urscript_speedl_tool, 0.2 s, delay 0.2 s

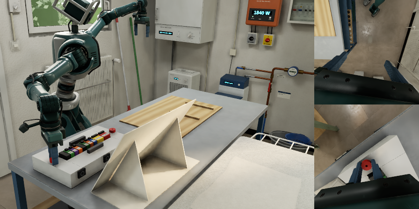R -352 550 917, 0 100 -1, -55 0 83, 27. L -102 232 2098, 0 100 0, -70 0 72, 110. Base. Camera 624, 1 34 94, 100 -4 0

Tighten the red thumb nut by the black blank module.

speedl(in_tool([0.000, 0.000, 0.000, 0.00, 0.00, 0.39]), a=5) # right
rq_move(228) # right
speedl(in_tool([0.000, 0.000, 0.000, 0.00, 0.00, 0.00]), a=5) # left
rq_move(0) # left
set_base([0.000, 0.000, 0.00])
